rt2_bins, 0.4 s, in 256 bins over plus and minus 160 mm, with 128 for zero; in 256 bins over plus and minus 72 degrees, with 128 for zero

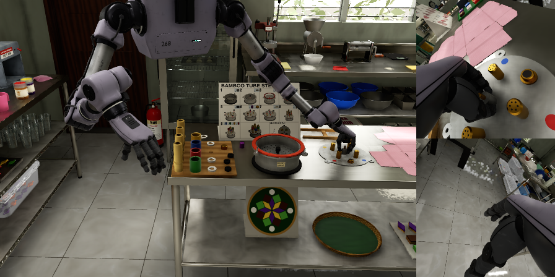R 481 -310 333, 0 0 -100, 82 57 0, 96, tips 15 -12 123, 26 105 124, 5 106 125, -16 106 122, -40 102 103. L 279 737 24, 0 0 -100, -44 -90 0, 19, tips 15 -29 125, 22 -63 126, 5 -63 126, -11 -40 66, -27 -38 59. Base. Camera 1320 -565 806, -79 43 -43, 48 88 0

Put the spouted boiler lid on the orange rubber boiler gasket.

0 128 128 128 128 128 128 0 128 128 128 128 128 128 128 128 128 128 128 128 128 128 128 128 128 128 128 128 128 253 130 109 120 127 138 124 128 138 123 128 128 124 128 128 126 128 128 128
